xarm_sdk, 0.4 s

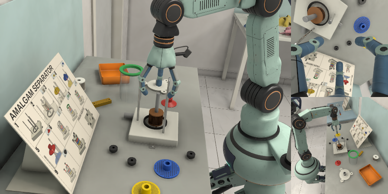R 391 156 239, 0 1 -100, 14 99 1, 73, tips 0 -44 147, 38 22 147, -38 22 147. Base. Camera 494 969 685, -7 -86 -51, -100 4 7
arm.set_servo_cartesian([390.6, 155.9, 238.8, 179.5, 0.1, 171.8])
arm.set_gripper_position(435)
arm.move_thumb(0.0, -44.5, 146.7)
arm.move_index(38.3, 22.1, 146.7)
arm.move_middle(-38.3, 22.2, 146.6)
base.move(0.0, 0.0, 0.0)

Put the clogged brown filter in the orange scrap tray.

arm.set_servo_cartesian([377.7, 59.8, 237.6, 180.0, 0.0, 171.7])
arm.set_gripper_position(439)
arm.move_index(38.7, 22.3, 146.8)
arm.move_middle(-38.7, 22.5, 146.7)
base.move(0.0, -0.1, 0.0)
